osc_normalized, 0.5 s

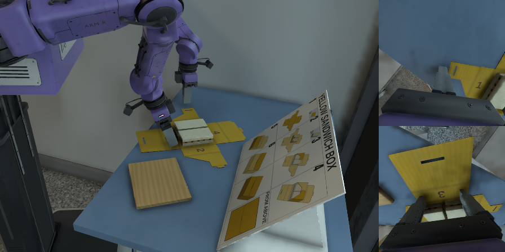R 393 21 18, 34 7 -94, -19 98 0, 84. L 466 241 30, 0 1 -100, 20 -98 -1, 0. Base. Camera 349 -844 592, 10 84 -53, 99 -9 5

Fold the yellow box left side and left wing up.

[0.000, 0.000, 0.000, 0.000, 0.000, 0.000, -0.78, 0.006, -0.047, -0.124, 0.000, 0.000, 0.000, 1.00, 0.000, 0.000, 0.000]
